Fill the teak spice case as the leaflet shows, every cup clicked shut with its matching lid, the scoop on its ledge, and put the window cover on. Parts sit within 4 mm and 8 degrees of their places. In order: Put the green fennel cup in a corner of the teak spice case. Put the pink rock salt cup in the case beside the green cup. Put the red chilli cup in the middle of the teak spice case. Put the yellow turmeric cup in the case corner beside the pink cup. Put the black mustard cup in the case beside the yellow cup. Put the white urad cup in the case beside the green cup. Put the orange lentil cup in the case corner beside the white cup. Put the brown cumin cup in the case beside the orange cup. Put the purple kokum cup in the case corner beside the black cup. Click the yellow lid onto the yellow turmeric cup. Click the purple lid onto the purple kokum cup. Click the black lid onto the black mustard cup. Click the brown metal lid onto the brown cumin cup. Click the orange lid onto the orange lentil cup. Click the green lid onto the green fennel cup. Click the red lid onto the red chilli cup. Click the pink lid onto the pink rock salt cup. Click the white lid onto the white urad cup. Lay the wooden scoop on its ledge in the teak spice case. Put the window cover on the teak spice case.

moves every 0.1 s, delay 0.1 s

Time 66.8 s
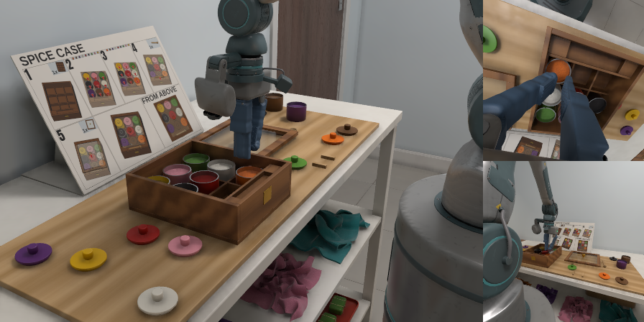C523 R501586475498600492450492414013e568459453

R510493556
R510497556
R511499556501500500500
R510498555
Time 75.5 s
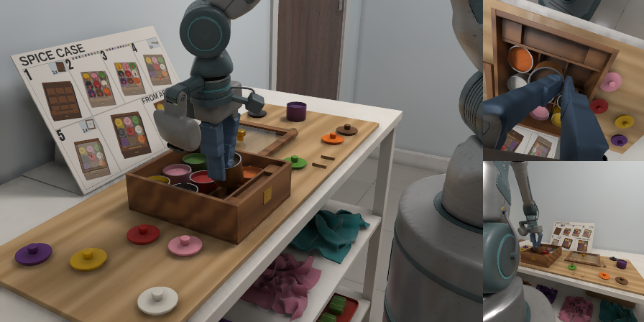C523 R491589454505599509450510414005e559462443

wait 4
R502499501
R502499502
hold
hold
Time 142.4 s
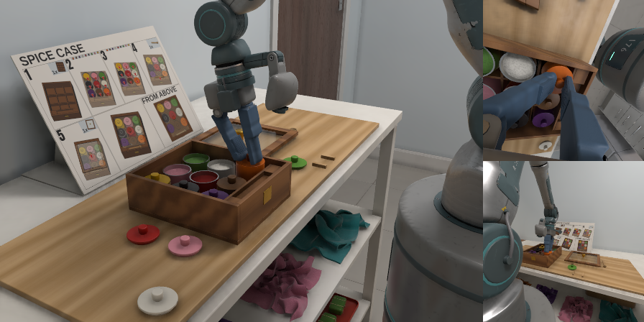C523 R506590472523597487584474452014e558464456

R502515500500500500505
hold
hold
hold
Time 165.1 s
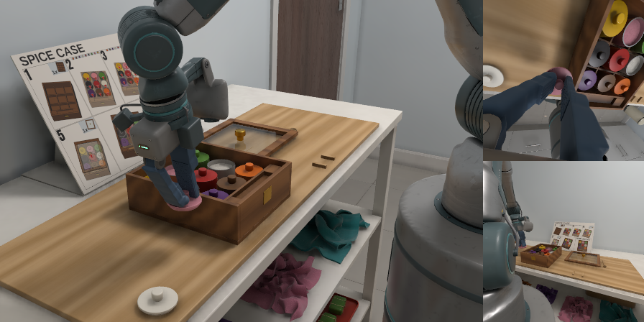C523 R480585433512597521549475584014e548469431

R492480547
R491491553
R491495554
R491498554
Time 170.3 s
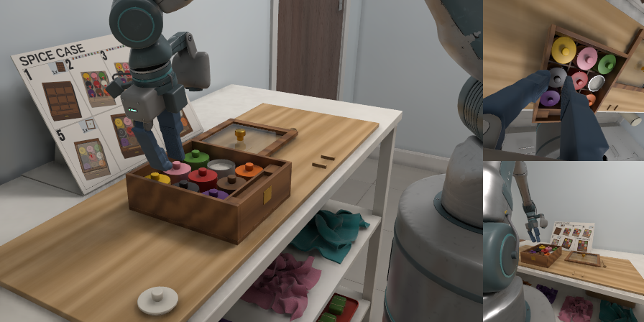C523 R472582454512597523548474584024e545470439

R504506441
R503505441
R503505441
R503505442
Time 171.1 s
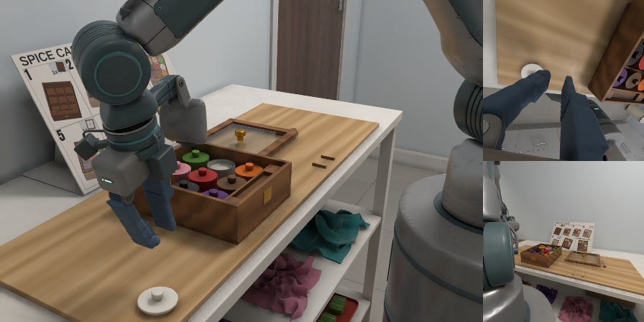C523 R474589406513596523548474584024e542475418

R501521485
R501513496
R501506499
hold
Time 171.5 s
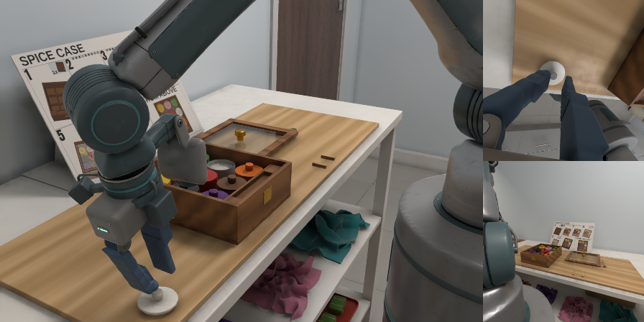C523 R475598397513597523548474584024e538480412

R501500500
hold
hold
hold
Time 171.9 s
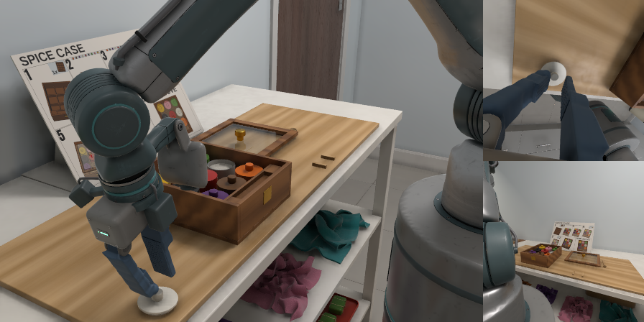C523 R475599397513597522548474584024e538481412

R502506500
R502513500
R502517500
R501516500
R502512500
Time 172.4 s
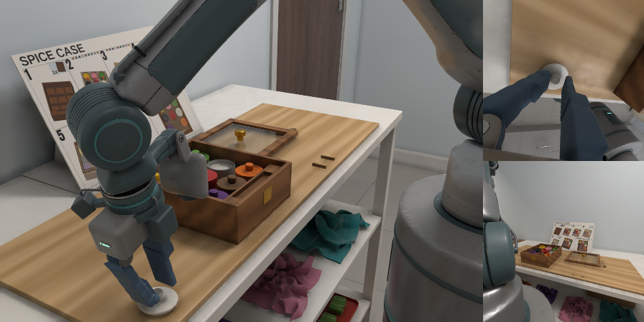C523 R475603397513597522548474584024e536483412

R501506500
R502503501501500500485
hold
hold
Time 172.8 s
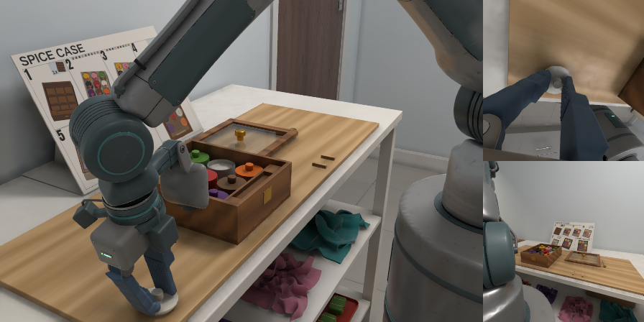C523 R475606397512597522548475584023e535484411

hold
R502501501500500500500
R502500501
R502498501
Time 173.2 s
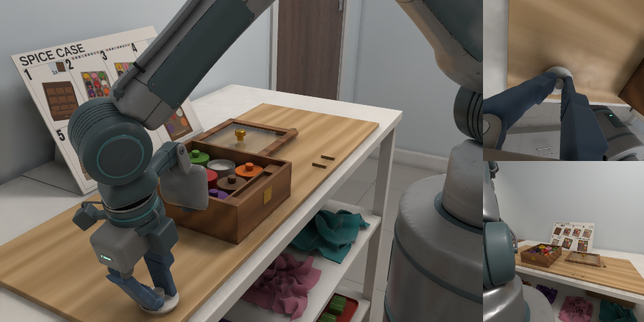C523 R475606397513597522548474584014e535484411

R502487501
R502473502
R503459512
R506456525
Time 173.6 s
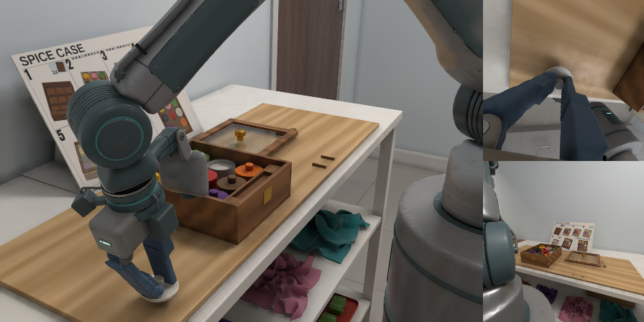C523 R475600398513597522548474584014e537482412

R509463539
R512475549
R512485554
R513488556
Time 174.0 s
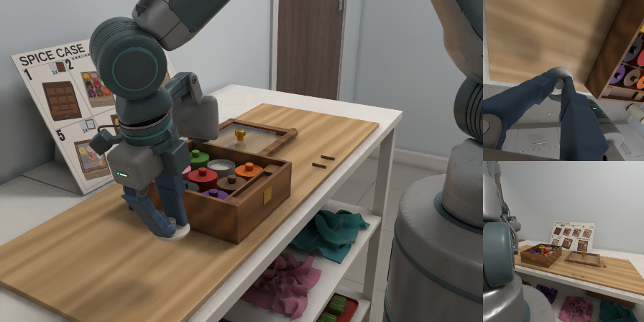C523 R478587415513597522548475584014e545472421

R513490556
R513490556
R513491556
R513490557
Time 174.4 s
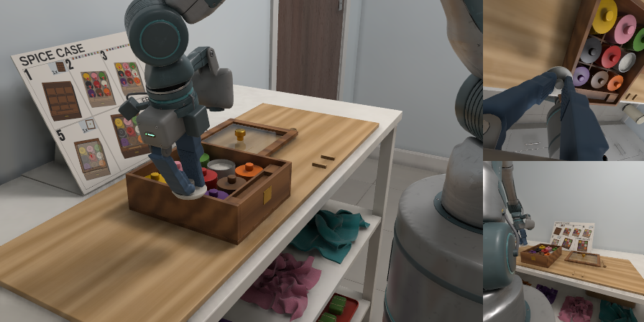C523 R483583438513597521548475584014e551466432

R513490557
R513491557
R513491557
R513493557
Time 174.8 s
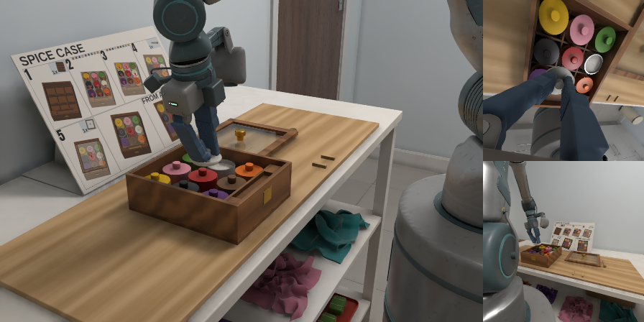C523 R487580461513597521548475584014e556463441

R511500555
R510509549
R507516533
R504517515
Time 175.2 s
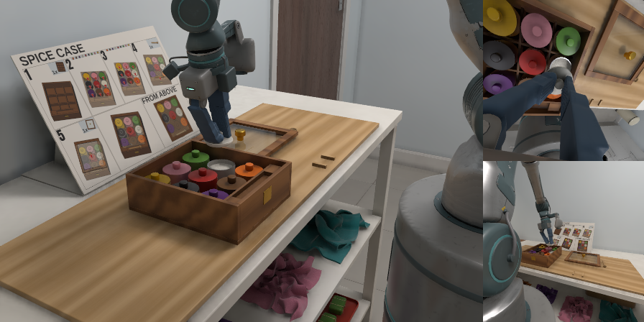C523 R491581480513597521548475584014e558463450

R502512504
R501506501
hold
hold
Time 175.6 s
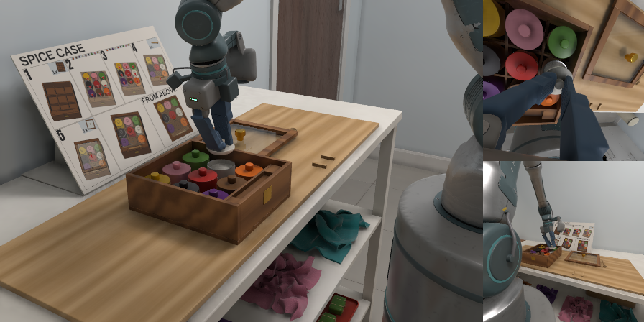C523 R492586485513597522548474584014e555464452

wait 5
R502504499
R502509499
R501513500
R501514501
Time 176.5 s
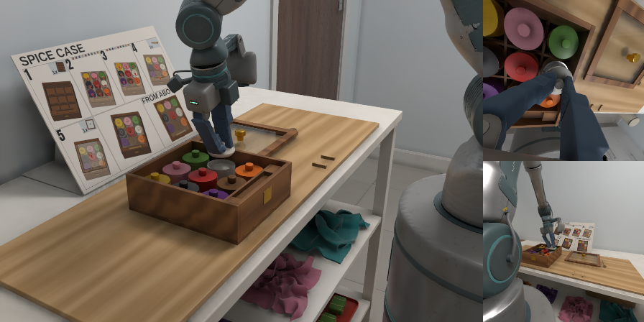C523 R492588484513597522548474584014e554465452

R502513502
R503510501
R503510500
R502510500
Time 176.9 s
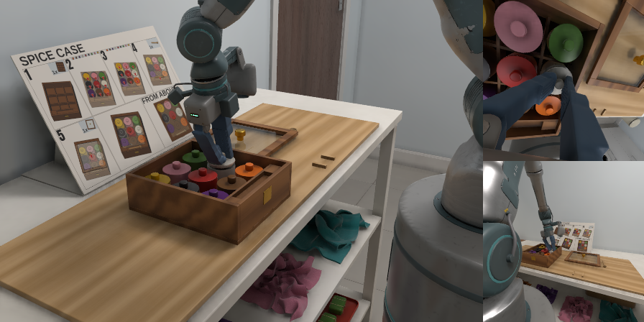C523 R492594485513597522548474584014e551467453

R501507500
R501505500
R501493500
R501482500
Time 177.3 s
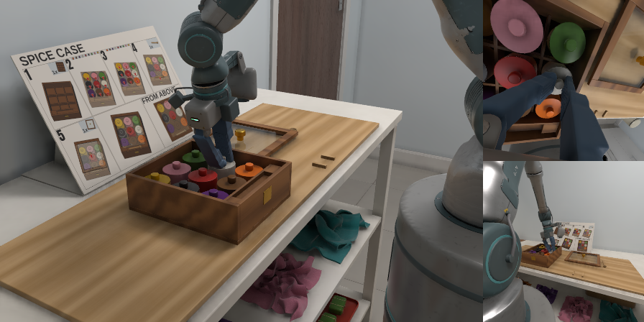C523 R492596485513597523548474584014e550468453

R502481500
R502489500
hold
R501498500
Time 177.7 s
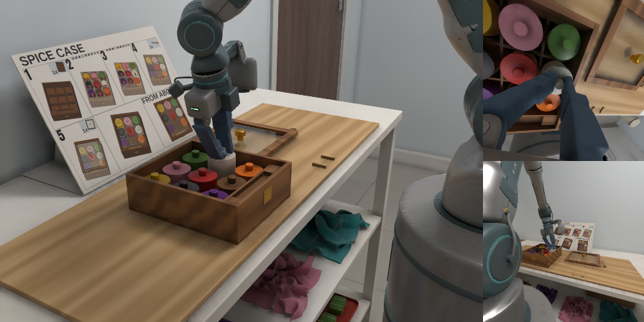C523 R492591485513597522548474584014e553466453

hold
hold
hold
R502508500
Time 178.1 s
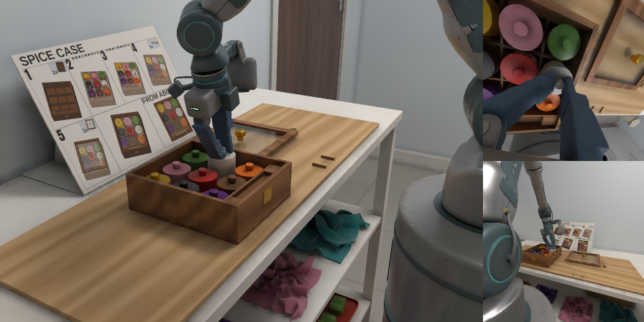C523 R492591485513597522548474584014e553466452

R502516500500500500514
R502514500500500500505
R501505500
hold
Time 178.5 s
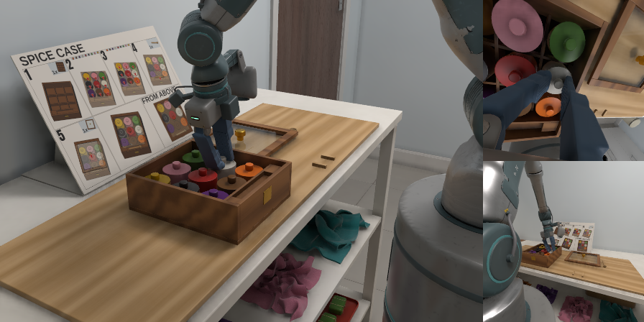C523 R492595485513597522548474584026e551467453

hold
R502503500501500500492
hold
hold
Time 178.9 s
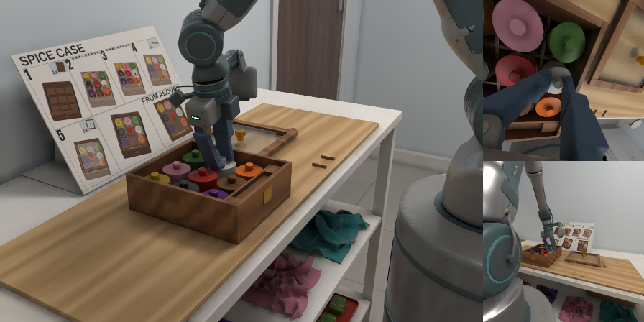C523 R492595485512597522548475584022e551467453

R501498500
R501491500500501500500
R501483501500502500520
R502480502500508500500
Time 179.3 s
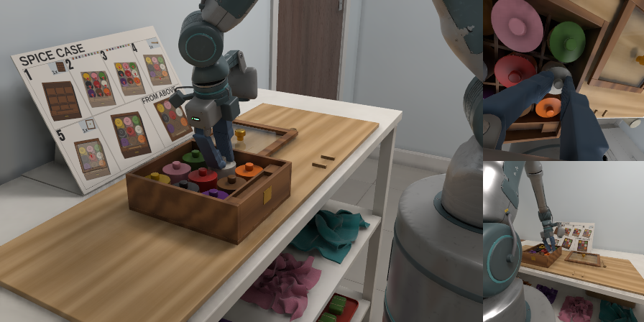C523 R492595485513597523548474584019e551467453

R502483503499515500500
R501487505499519500500
R501489507500520500500
R502490509500520500500
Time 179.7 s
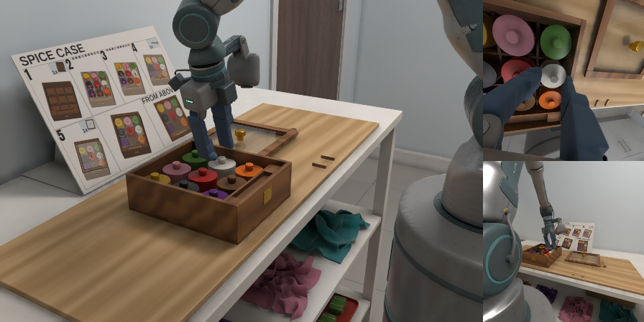C523 R492588486516597519563475574038e553466454

R503492510500520501500
R503494512500520501500
R503495512499520500500
R502496513499519500500
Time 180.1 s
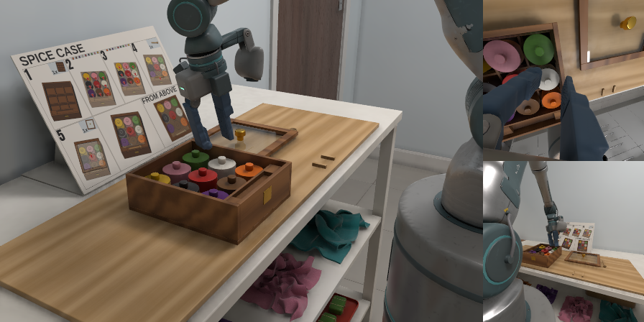C523 R492585489520597515579475556038e553467457

R502498513500519501500
R502498513500519501500
R503498512500520500500
R503499513500520500500
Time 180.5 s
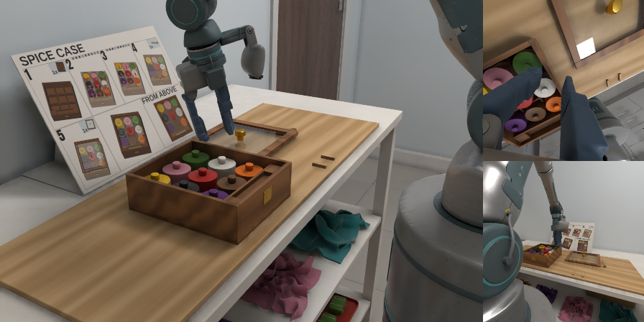C523 R493584495522597508592476532038e552468461

R503500513500520501500
R502499513500519501500
R503499513500519501500
R503500513500519501500
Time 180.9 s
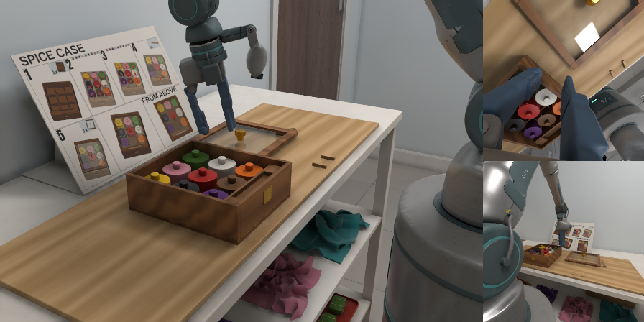C523 R493584501523597500597477501038e551470465

R503499513500520501500
R503499512500520500500
R503499512500519500500
R502500512501519501500
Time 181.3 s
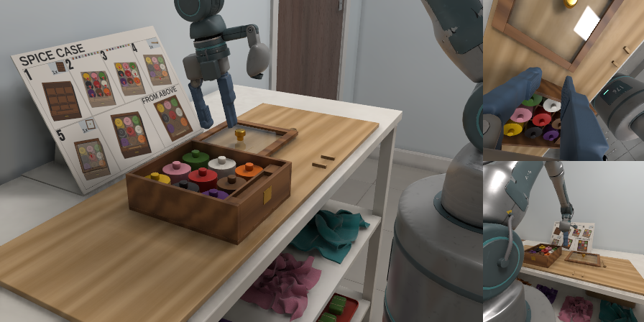C523 R494584505522597495595478477038e551472470

R502499513501519501500
R502499512500520501500
R503499513500520500500
R503499513500519500500
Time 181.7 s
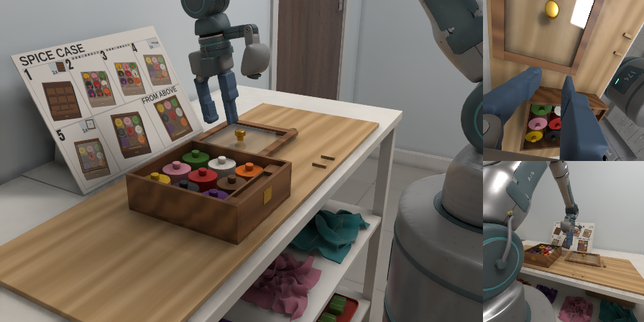C523 R494585511519598490585478452038e551473474

R502499513501519501500
R502499512501520501500
R502500512501520501500
R502500512500519500500
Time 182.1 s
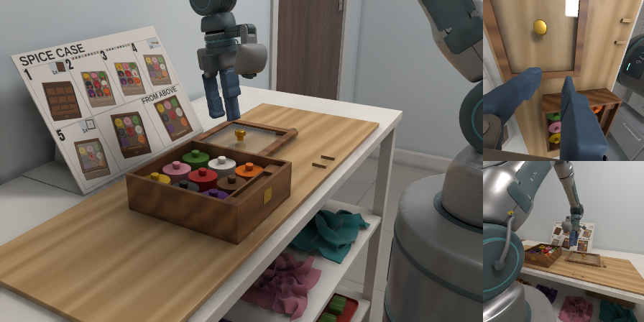C523 R495585516515598485568479430038e552474478

R503500513500519500500
R502499513501520501500
R502499513501520501500
R502499512501519500500
